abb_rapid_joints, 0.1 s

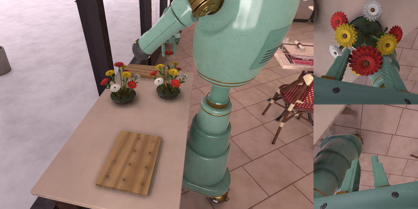R joints 37 68 -75 124 78 -86 77, 274 -298 1004, 0 0 -100, 14 -99 0, 22. L joints 40 25 -61 116 104 -141 107, 330 91 1081, 0 0 -100, -34 -94 0, 56. Torso joints 547. Base. Camera -444 802 1551, 60 -48 -63, -63 -78 0
T_ROB_R: MoveAbsJ [37.0,67.5,-75.2,124.1,77.7,-86.0,77.0], vmax, fine, tool0;
T_ROB_R: g_MoveTo 21.7;
T_ROB_L: MoveAbsJ [40.4,24.7,-60.9,116.2,104.0,-141.1,106.9], vmax, fine, tool0;
T_ROB_L: g_MoveTo 55.8;
Set_torso [547.2];
Set_base [0.0,0.0,0.0];

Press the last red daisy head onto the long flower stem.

T_ROB_R: MoveAbsJ [37.0,67.5,-75.2,124.2,77.7,-86.0,77.1], vmax, fine, tool0;
T_ROB_L: MoveAbsJ [38.0,25.4,-60.6,117.2,101.4,-140.3,105.7], vmax, fine, tool0;
T_ROB_L: g_MoveTo 46.0;
Set_base [0.2,-0.1,0.0];
